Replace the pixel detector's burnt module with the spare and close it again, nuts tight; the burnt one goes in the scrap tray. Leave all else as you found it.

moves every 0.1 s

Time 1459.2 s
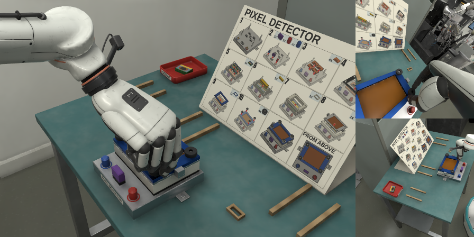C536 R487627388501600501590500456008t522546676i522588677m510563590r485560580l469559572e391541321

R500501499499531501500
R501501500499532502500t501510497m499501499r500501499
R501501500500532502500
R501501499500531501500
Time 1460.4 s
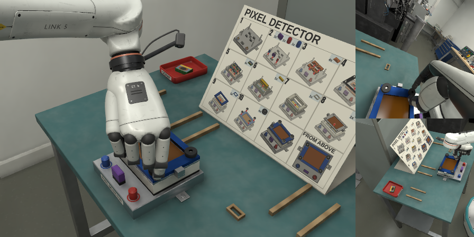C536 R487627388501600500526500404009t520546676i522588677m509564589r486561579l469559572e408541342

R500500499500500500500
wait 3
Rt502507498i500496499
Rt500502500i500499500
Rt500499500i500501500
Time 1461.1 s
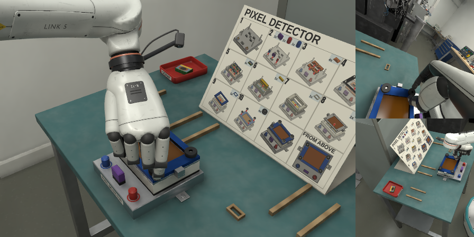C536 R487627388502600500526499404010t520545676i522588678m509564589r486561579l469559572e408541342

Rt500499500i500501500
Rt501498500i500502500
Rt501498500i500503500
Rt501493500i500506500m500500503r500499502l500499502
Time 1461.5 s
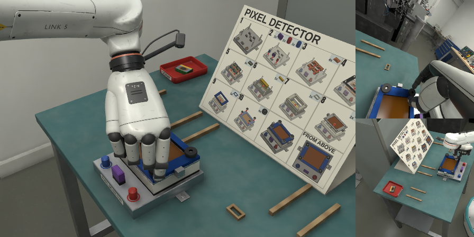C536 R487627388501600500526500404014t520542677i522591678m509564589r486561579l469559572e408541342

Rm500495506r501495505l501497507
Ri499503500m500499506r500498508l501498505
Rm500499510r500499505l501497505
R500498500500498500500i500501500r500500503l501499506
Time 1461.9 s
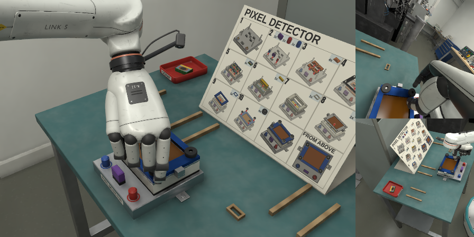C536 R487627388501600500526500404021t521536677i522596678m509562595r486557586l469556578e408541342

R500496500501491501500m500500507r500500503
R499495500501483501500r500500503l500501504
R499496499500469500500m500500503r500500503l500500502
R499498499500456500500m500500502r500500503
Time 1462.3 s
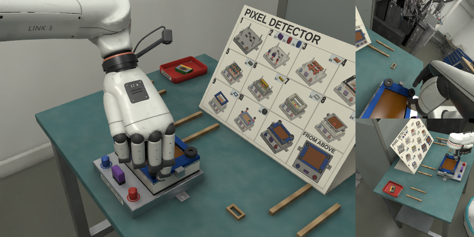C536 R487626389500600500552500415022t521536677i522597678m509561604r486557590l469556584e403540335

R499499499500450500500r500500503
R499499499501449499500m500501501
R499499499501453499500
R499498499501457499500
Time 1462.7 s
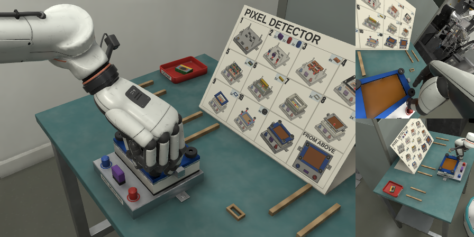C536 R487626389498600499594501465022t521536677i522597678m509562605r486557593l470555584e387542317

R500498499502464499500
R500499499502471499500
R500499499502475499500
R501499499502477499500
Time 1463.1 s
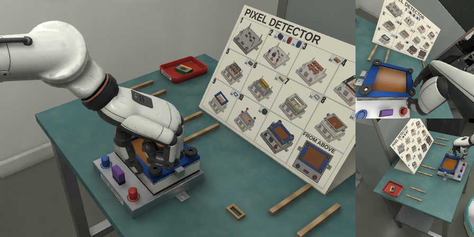C536 R486626389499600499598501521022t521536677i522597678m509562605r486557593l470555584e377545313

R501499499501477499500
R501499499501478499500
R501499499501479500500
R501500499501479500500
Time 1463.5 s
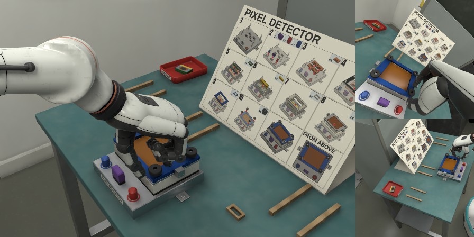C536 R487626389500600498585501553022t521536677i522597678m509562605r486557593l470555584e373546316

R500500499501480500500
R500499499501479501500
R501499500501477501500
R501500500501476501500
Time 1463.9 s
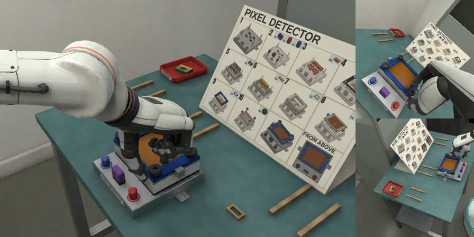C536 R487626388501600498563501578022t521536677i522597678m509562605r486557593l470555584e375544322

R501500500501476501500
R501499500501475501500
R500500499501471501500
R500500499500467501500
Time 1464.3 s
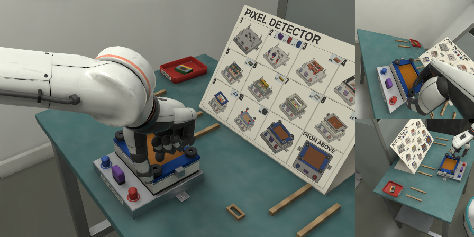C536 R487626388502600499533500595022t521536677i522597678m509562605r486557593l470555584e385541328

R500500500500463502500
R501500500500458502500
R501501500499458502500
R500504501499468502500
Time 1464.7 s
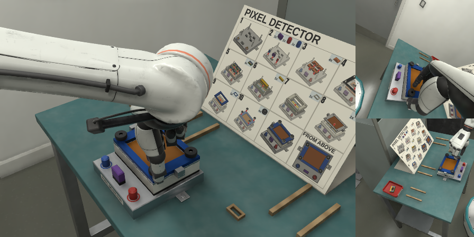C536 R487626388503600500467501594022t521536677i522597678m509562605r486557593l470555584e404540333

R500505502499480502500
R500504501500490502500
R500501500500496502500
hold
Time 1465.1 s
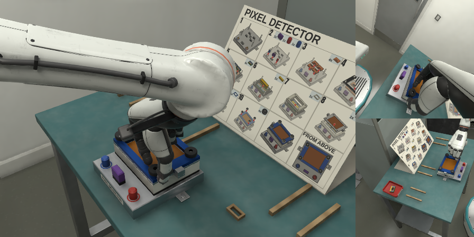C536 R487627389502600500449501586022t521536677i522597678m509562605r486557593l470555584e411540335

Rt500503500
Rt500505500i499497500
Rt500505500
Rt501505500i500496500
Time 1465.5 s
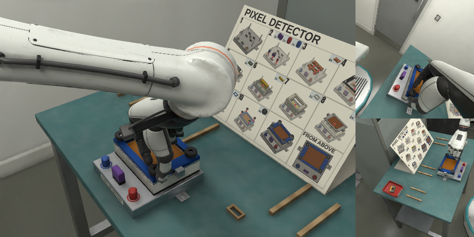C536 R487627389501600500449500586016t521541677i521595678m509562605r486557593l470555584e411541335

Rt500504500i500496500
Rt500504500i500496500
Rt500499500i500496500
Ri500496500
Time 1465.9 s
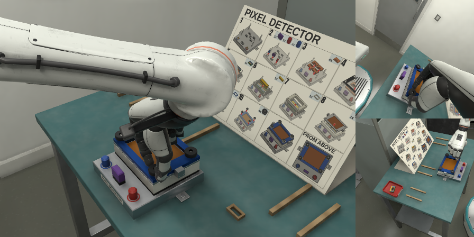C536 R487627388501600500449500586012t521543677i522591678m509562605r486557593l470555584e411541335

Ri500496500
Rt500501500i499500500
Rt501510498i501492498m500500498r500500499l501500499
Rt502519495i503484495m500499495r500500496l501501496
Rt502525492i504476492
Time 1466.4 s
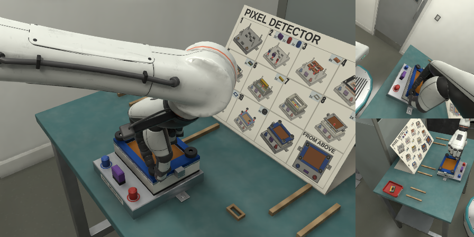C536 R487627389501600500449500586009t522544677i522588678m509562603r486557592l470556583e411541335

Rm500500495r500500496l501501496
Rt503524493i504477492m500500495r500500496l501501497
Rt503524492m500500496r500500496l500501497
Rm500500496r499501496l500501497
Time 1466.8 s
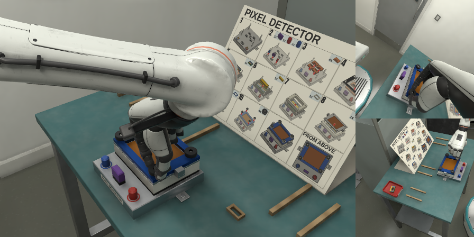C536 R487627389501600500449500586008t520545676i523587678m509562597r486557586l470557578e411541335

R499500499500501500500m500500496r499501496l500501497
R499500499500504500500m500500496r500501496l500501497
R499500500500508500500t505524493m500501496r500501497l500501497
R500500500500514500500
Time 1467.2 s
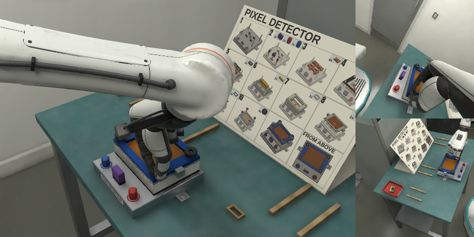C536 R487627388501600500455500589007t519546676i523587678m509562592r486558581l469559574e410540335

R500500500500518500500m500502498r499502498l500501498
R499500499500520499500
R499500499500520499500
R499500499501520499500t506524492m500500499r500502499
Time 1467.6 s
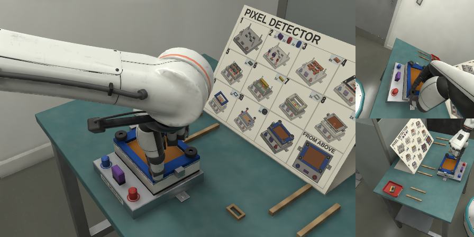C536 R487627389500600499478501598008t519546676i523587678m510564590r486560580l469560572e401540332

R500499499501520499500
R500499499500520499500
R499499499500520499500
R499499499500520499500t507523493i502477492
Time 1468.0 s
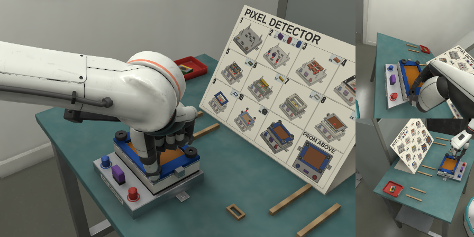C536 R487627389500600499513501599008t520546676i523587678m510564589r486561579l469560572e391540330

R499499499500520499500
R499499499500519499500
R499499499500520499500
R499499499500520499500
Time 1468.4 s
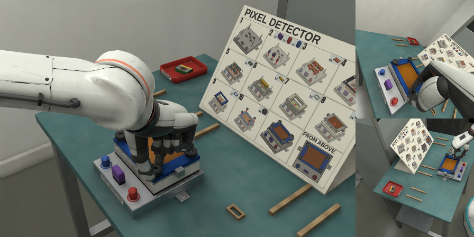C536 R487627389499600500539501592008t521546676i522587678m510564589r486561579l469560572e382542326

R499499499500520498500
R499499499500520499500
R499500499500520499500
R499500499499520499500
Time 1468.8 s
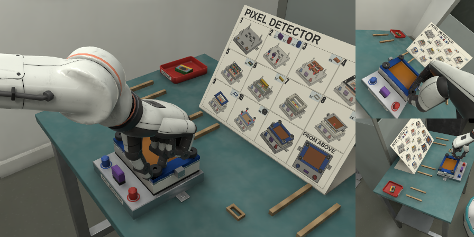C536 R487627389499600500568500573008t523546676i522588678m510564589r486561579l469560572e375544322

R498500499499520499500
R498500500500520499500
R499500500500520500500
R499500500499520500500
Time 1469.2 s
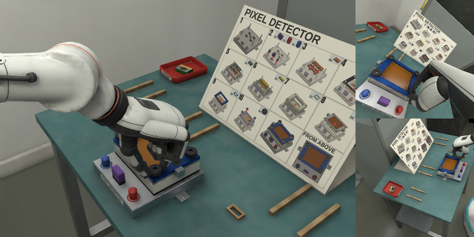C536 R487627389500600501587500549008t522547676i522588678m510564589r486561579l469560572e373546316

R499500500499520500500
R499500499499520500500
R499500499499520500500
R500499500499520499500
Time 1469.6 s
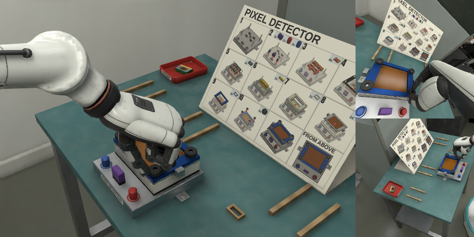C536 R487627389500600501598500520008t523547676i522588678m510564589r486561579l469560572e376545313

R500499500499520499500t502522493
R500499499499520500500
R500499499499520500500
R500499499499520500500
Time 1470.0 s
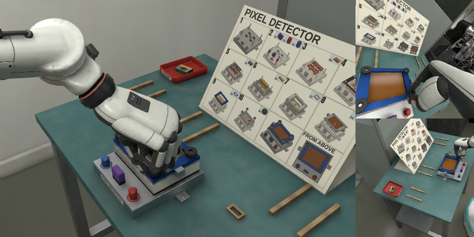C536 R487627389500600501600500494008t523547676i522588678m510564589r486561579l469560572e382544313

R500500499499520501500
R500500500499519501500
R499500500499520501500
R500500500499520500500
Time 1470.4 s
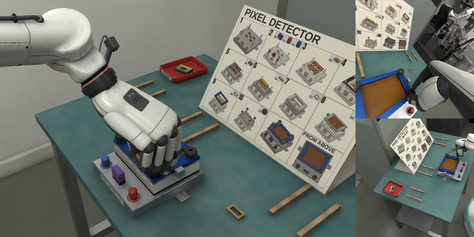C536 R487627389500600501591500460008t523547676i522587678m510564589r486561579l469560572e389541319

R500500500499520500500
R500500500500520501500
R500500500500519501500
R499500500500519501500
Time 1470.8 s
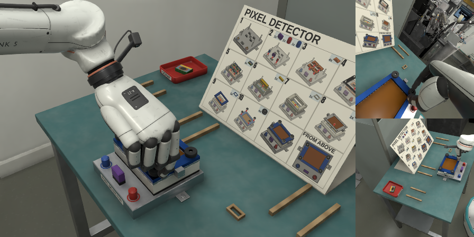C536 R487627389501600501577500436008t522547676i522587678m510564589r486561579l469560572e396540327

R499500499499519501500
R499500499499520501500
R499500500500520500500
R499500500500520500500
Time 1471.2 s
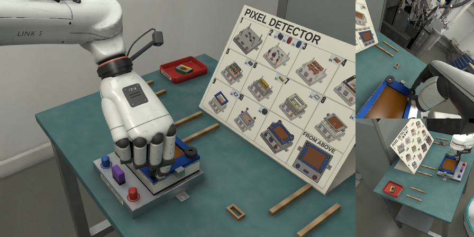C536 R487627389501600501554500416008t523547676i522587678m510564589r486561579l469560572e402540335

R499499499499519501500
R500500499499516501500
R500500499500511501500
R499499499500506501500t501522492i504476491
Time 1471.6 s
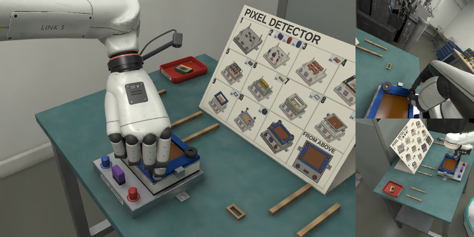C536 R487627389501600500529500404008t523546676i522587678m510564589r486561579l469560572e408541341

hold
R499500499500500500500
hold
hold
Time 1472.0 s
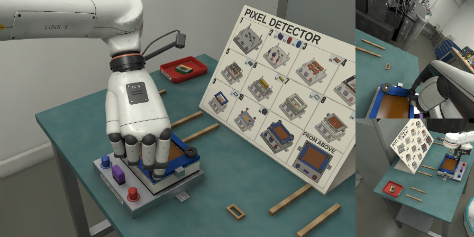C536 R487627388500600500527500404008t522546676i522587678m510564589r486561579l469560572e408541342

hold
hold
hold
hold
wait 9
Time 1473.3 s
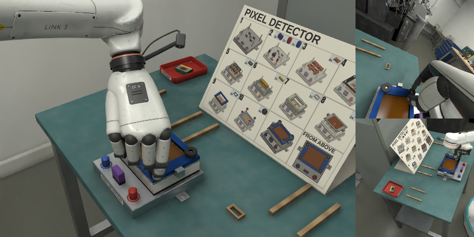C536 R487627388500600500527500404008t522546676i522587678m510564589r486561579l469560572e408541342

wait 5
Rt500523493
hold
hold
hold
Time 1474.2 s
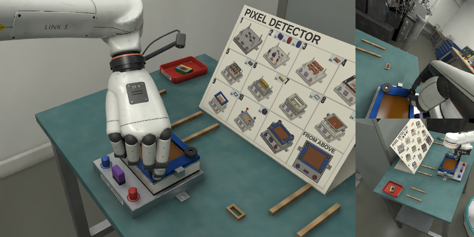C536 R487627388500600501527500404008t522546676i522587678m510564589r486561579l469560572e408541342

hold
hold
hold
hold
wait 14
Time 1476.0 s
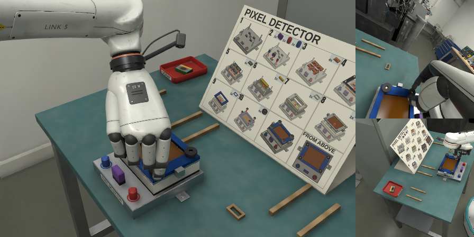C536 R487627388500600501527500404008t522546676i522587678m510564589r486561579l469560572e408541342

hold
hold
hold
hold
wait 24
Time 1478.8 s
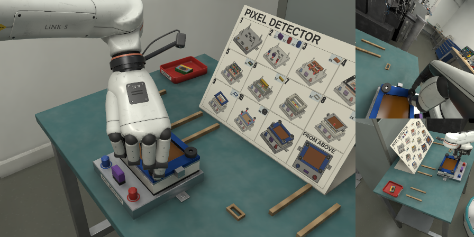C536 R487627388500600501527500404008t522546676i522587678m510564589r486561579l469560572e408541342

hold
hold
hold
hold
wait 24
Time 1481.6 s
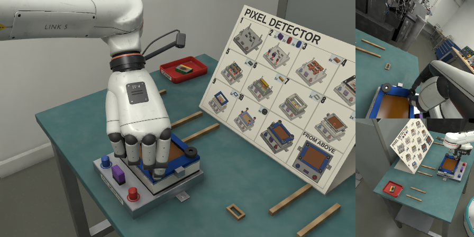C536 R487627388500600501527500404008t522546676i522587678m510564589r486561579l469560572e408541342

hold
hold
hold
hold
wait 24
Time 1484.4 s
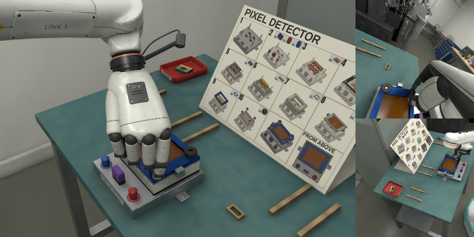C536 R487627388500600501527500404008t522546676i522587678m510564589r486561579l469560572e408541342

hold
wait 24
Rt501515496i503484495
Rt500503499i501496499
Rt500499500i500501500
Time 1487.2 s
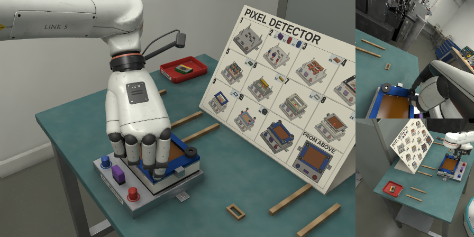C536 R487627388500600501527500404009t522545676i522587678m510564589r486561579l469560572e408541342

Rt500499500i499501500
Rt500499500i499501500
Rt500498500i500502500
Rt500493500i500507500m500500503r500499502l500499502
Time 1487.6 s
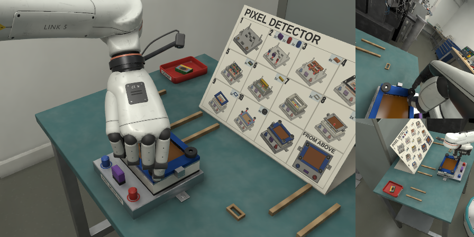C536 R487627388500600500527500404013t522543677i522590678m510564589r486561579l469560572e408541342

Rt500492500i500507500m500496506r500495505l501496504
Rt499495500m499500508r500499507l500498506
Rm499500509r500499505l501499504
R500498500500498500500m500500507r500502506l501499508
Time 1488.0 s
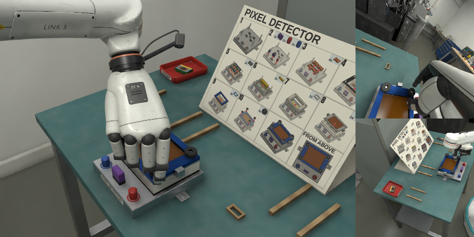C536 R487627388500600500527500404022t521536677i522597678m509562598r486559586l469557578e408541342

R500497500500492500500m500499507r500501505l501499506
R500496499500484500500m500500503r500500503l501499505
R500496499500469500500m500501503r500499502
R500497499500455500500r500499502
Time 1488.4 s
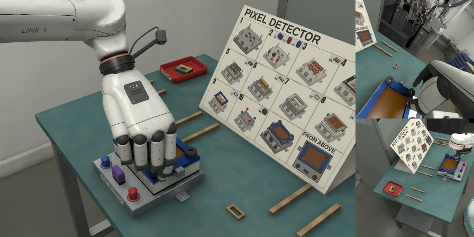C536 R487626389499600500560500420022t521536677i522597678m509562604r486558592l470555585e403540335

R500499499501450499500r500499502
R500499499501449499500
R500499499501454499500r500499501
R500498499501458499500
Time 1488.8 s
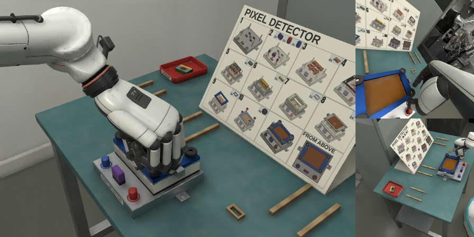C536 R487627389498600499598501481022t521536677i522597678m509562605r486557593l470555585e387542317

R500499499501463499500
R500499499502471499500
R500498499502476499500
R500498499502478499500
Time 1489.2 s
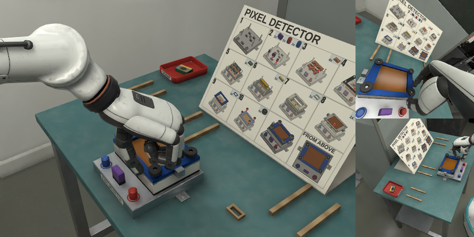C536 R487626389499600499597501526022t521536677i522597678m509562605r486557594l470555585e377545313

R500499499501478499500
R501500499501479499500
R501499500501479500500
R500499500501479500500
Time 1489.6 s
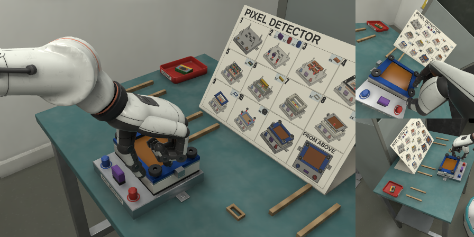C536 R487626389500600498583501556022t521536677i522597678m509562605r486557594l470555585e373545316

R500499499501479500500
R500500499501479501500
R501500500501478501500
R501500500501476501500
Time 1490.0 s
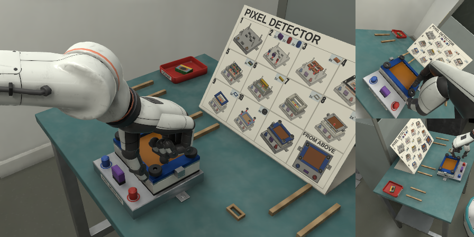C536 R487626389501600498560501580022t521536677i522597678m509562605r486557594l470555585e375544322

R501499499501476501500
R502499499501475501500
R501500500501471501500
R501500500500467501500
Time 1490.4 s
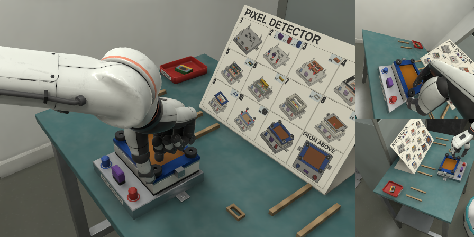C536 R487626389502600499521500598022t521536677i522597678m509562605r486557594l470555585e385541328

R501500499500464501500
R501500499500459502500
R500500500499458502500
R501503500499467502500
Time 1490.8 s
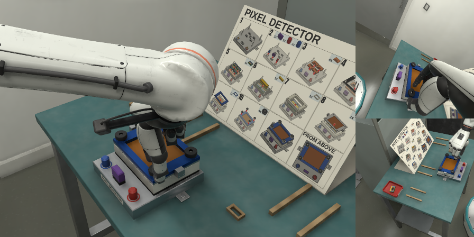C536 R487626388503600500468501595022t521536677i522597678m509562605r486557594l470555585e403540333

R501505500499480502500
R500505500499488502500
R500503500500495502500
hold
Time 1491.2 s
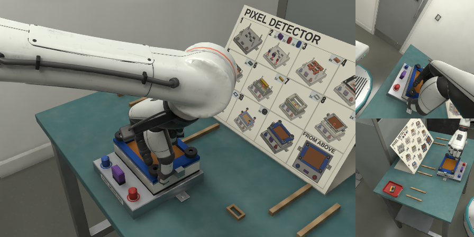C536 R487628388501600500449501586022t521536677i522597678m509562605r486557594l470555585e411540335

R499500499
Rt500505500i499495500
hold
Rt500504500i499495500
